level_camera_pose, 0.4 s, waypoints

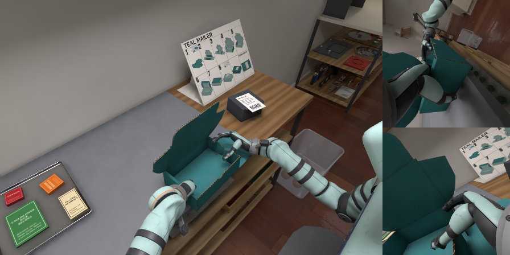R 96 653 597, -92 17 -36, -37 -9 92, 60, tips 4 -10 102, 17 60 105, 7 66 106. L -30 701 430, -25 90 35, -67 10 -74, 21, tips 12 -22 105, 18 -56 105, 3 -56 105. Base. Camera 1575, 0 68 73, 100 0 0
R524663399408517464463491592060t500500500i500500500m500500500 L492675358475590535433510426021t500500500i500500500m500500500 B500500500

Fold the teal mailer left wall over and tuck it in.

R524665399408517464462493592060t498500500m497498500 L493674358476591535433510426021
